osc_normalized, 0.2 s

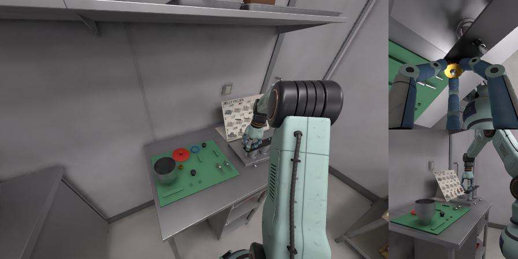R 366 -378 134, 0 0 -100, -100 5 0, 23, tips 0 -19 146, 17 10 146, -17 11 146. Base. Camera 48 167 665, 70 -39 -60, -49 -87 0

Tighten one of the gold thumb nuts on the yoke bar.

[0.006, 0.001, 0.000, 0.000, -0.001, -0.046, 0.88, 0.000, 0.000, 0.000, 0.000, 0.000, 0.000, 0.000, 0.000, 0.000, 0.000, 0.000, 0.000]
